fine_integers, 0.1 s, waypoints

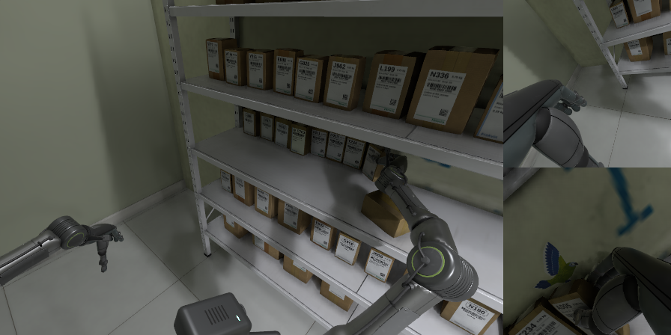R 676 -655 985, 96 14 -26, 15 -99 0, 27, tips 19 31 148, 25 77 149, 4 77 149, -15 76 145, -33 75 130. L 442 406 755, 0 0 -100, -100 0 0, 114, tips 18 13 147, 25 -124 148, 5 -124 149, -15 -125 145, -33 -123 122. Camera -238 -99 1515, 85 -2 -52, -4 -100 -2
67597,-65466,98517,-24176,-1791,-18540,2746,1898,3143,14798,2472,7673,14925,438,7666,14896,-1521,7599,14490,-3281,7494,12973,44200,40604,75504,-22213,22188,27,11420,1789,1259,14701,2509,-12408,14843,478,-12448,14911,-1494,-12516,14470,-3344,-12295,12239

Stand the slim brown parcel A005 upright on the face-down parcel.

67620,-65465,98700,-24163,-1671,-18569,1329,1925,5097,14267,2428,6649,14632,465,7359,14737,-1472,7393,14448,-3300,7548,13029,44174,40644,75473,-22208,22186,11,11420,1789,1258,14702,2510,-12407,14843,478,-12448,14911,-1494,-12516,14470,-3344,-12294,12240
